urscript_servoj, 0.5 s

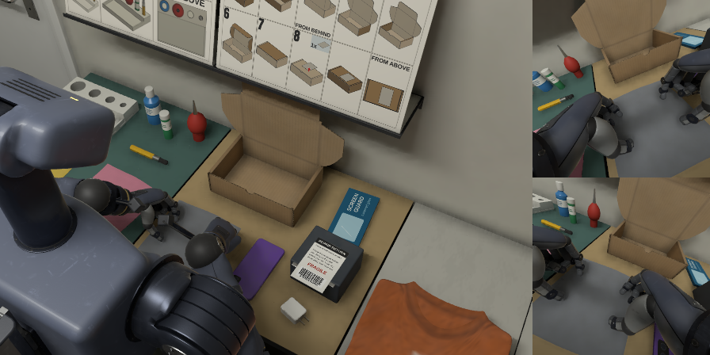R joints 4 15 -50 120 -7 -73 61, 384 28 19, 0 36 -93, 100 0 0, 29, tips 15 17 125, 15 78 126, 6 44 74, -10 40 66, -21 39 60. L joints 12 56 -55 128 10 -53 79, 386 141 18, 0 -36 -93, -100 0 0, 29, tips 15 -16 124, 15 -77 125, 6 -43 75, -10 -40 66, -22 -39 60. Torso joints 729. Base. Camera -189 -482 1135, 56 34 -76, 50 -87 -2
servoj([0.0668, 0.2645, -0.8672, 2.0902, -0.1139, -1.2785, 1.0702]) # right
rq_move(178) # right
set_thumb([0.015, 0.017, 0.125]) # right
set_index([0.015, 0.078, 0.126]) # right
set_middle([0.006, 0.044, 0.074]) # right
set_ring([-0.010, 0.040, 0.066]) # right
set_little([-0.021, 0.039, 0.060]) # right
servoj([0.2069, 0.9717, -0.9559, 2.2396, 0.1817, -0.9250, 1.3838]) # left
rq_move(177) # left
set_thumb([0.015, -0.016, 0.124]) # left
set_index([0.015, -0.077, 0.125]) # left
set_middle([0.006, -0.043, 0.075]) # left
set_ring([-0.010, -0.040, 0.066]) # left
set_little([-0.022, -0.039, 0.060]) # left
set_torso([0.729])
set_base([0.000, 0.000, 0.0000])

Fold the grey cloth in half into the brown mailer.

servoj([0.0637, 0.2642, -0.8671, 2.0725, -0.1164, -1.2604, 1.0718]) # right
rq_move(176) # right
set_index([0.016, 0.078, 0.125]) # right
set_little([-0.022, 0.039, 0.059]) # right
servoj([0.2018, 0.9647, -0.9575, 2.2227, 0.1748, -0.9121, 1.3818]) # left
set_thumb([0.014, -0.016, 0.124]) # left
set_index([0.015, -0.078, 0.125]) # left
set_little([-0.021, -0.039, 0.059]) # left
set_base([0.000, 0.000, -0.0003])
